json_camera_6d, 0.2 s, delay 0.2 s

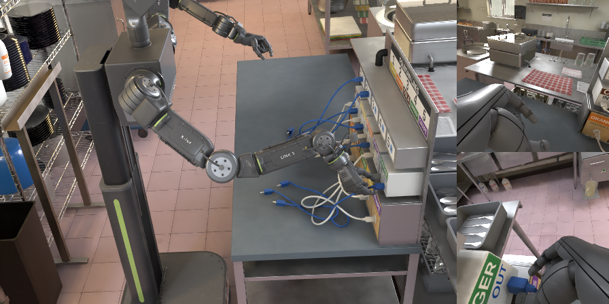R 419 97 1551, 84 27 48, -1 88 -47, 15, tips 13 20 104, 13 59 105, 6 36 61, -8 34 54, -18 33 48. L 148 -373 2067, 50 86 -9, -78 40 -48, 15, tips 13 -20 104, 13 -59 105, 5 -36 63, -8 -34 55, -18 -33 50. Base. Camera 1178, -9 -83 -55
{"right": {"position": [0.419, 0.097, 1.551], "rotation": [0.549, -0.389, -0.739, -0.009, 0.882, -0.471], "gripper": 0.015, "thumb": [0.013, 0.020, 0.104], "index": [0.013, 0.059, 0.105], "middle": [0.006, 0.036, 0.061], "ring": [-0.008, 0.034, 0.054], "little": [-0.018, 0.033, 0.048]}, "left": {"position": [0.148, -0.373, 2.067], "rotation": [0.380, -0.314, -0.870, -0.779, 0.398, -0.484], "gripper": 0.015, "thumb": [0.013, -0.020, 0.104], "index": [0.013, -0.059, 0.105], "middle": [0.005, -0.036, 0.063], "ring": [-0.008, -0.034, 0.055], "little": [-0.018, -0.033, 0.050]}, "base": [0.000, 0.000, 0.000]}

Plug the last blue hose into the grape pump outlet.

{"right": {"position": [0.357, 0.084, 1.552], "rotation": [0.584, -0.482, -0.653, 0.121, 0.847, -0.517], "gripper": 0.016, "thumb": [0.013, 0.018, 0.104], "index": [0.013, 0.060, 0.105], "middle": [0.006, 0.036, 0.062], "ring": [-0.008, 0.034, 0.056], "little": [-0.018, 0.033, 0.050]}, "left": {"position": [0.147, -0.373, 2.066], "rotation": [0.380, -0.313, -0.870, -0.779, 0.399, -0.483], "gripper": 0.014, "thumb": [0.013, -0.020, 0.104], "index": [0.013, -0.059, 0.105], "middle": [0.005, -0.036, 0.063], "ring": [-0.008, -0.034, 0.055], "little": [-0.018, -0.033, 0.049]}, "base": [0.000, 0.000, 0.000]}
